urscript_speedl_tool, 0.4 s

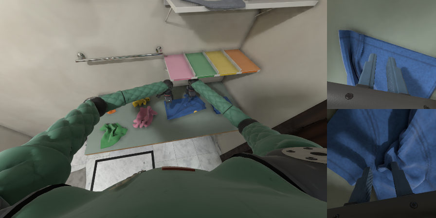R 246 810 695, 1 100 0, 16 0 -99, 32. L 39 781 571, 4 96 -28, -16 28 95, 18. Base. Head -9 54. Camera 1603, 0 82 57, 100 0 0

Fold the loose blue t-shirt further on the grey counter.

speedl(in_tool([0.001, 0.001, 0.028, 0.00, 0.00, 0.00]), a=5) # right
rq_move(181) # right
speedl(in_tool([0.000, 0.000, 0.000, 0.00, 0.00, 0.00]), a=5) # left
rq_move(212) # left
set_base([0.000, 0.000, 0.000])
set_head([0.00, 0.00])
